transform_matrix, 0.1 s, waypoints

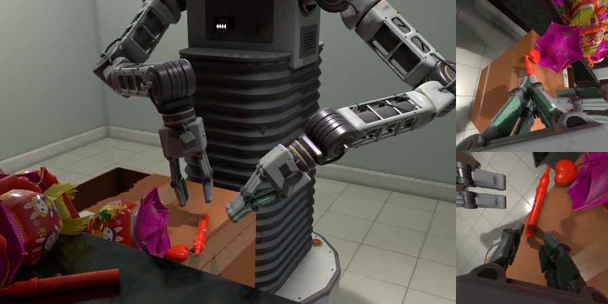R 547 141 742, -4 18 -98, 44 -88 -17, 40. L 566 245 734, 54 -59 -60, 28 -55 79, 0. Camera 1272 638 1132, -82 -47 -33, -50 87 -1
right matrix: 0.896 0.443 -0.039 0.547 0.442 -0.880 0.176 0.141 0.043 -0.175 -0.984 0.742; gripper: 0.040
left matrix: 0.794 0.278 0.541 0.566 0.593 -0.550 -0.588 0.245 0.134 0.788 -0.601 0.734; gripper: 0.000

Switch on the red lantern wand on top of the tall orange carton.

right matrix: 0.894 0.446 -0.038 0.546 0.445 -0.877 0.179 0.144 0.046 -0.177 -0.983 0.739
left matrix: 0.791 0.276 0.546 0.566 0.597 -0.544 -0.590 0.242 0.134 0.792 -0.595 0.730
